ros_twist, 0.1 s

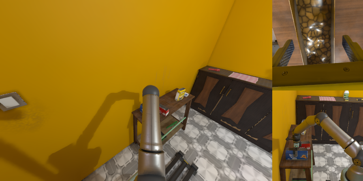R 497 -429 796, 0 0 -100, 0 -100 0, 91. Base. Camera 4 97 1536, 67 -50 -55, -60 -80 0

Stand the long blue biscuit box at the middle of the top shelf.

twist: {linear: {x: 0.001, y: 0.002, z: -0.019}, angular: {x: 0.00, y: 0.00, z: 0.00}}
gripper: {position: 0.061}
cmd_vel: {linear: {x: 0.000, y: 0.000}, angular: {z: 0.00}}
